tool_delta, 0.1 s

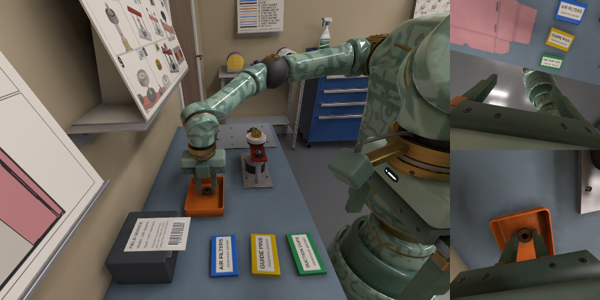R -70 412 457, -1 100 1, 100 1 -1, 28. L 183 247 168, 0 100 0, -1 0 100, 110. Base. Camera 434, -2 53 85, 100 4 0

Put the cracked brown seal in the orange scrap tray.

R500499502500500500490 L500500500 B500500500
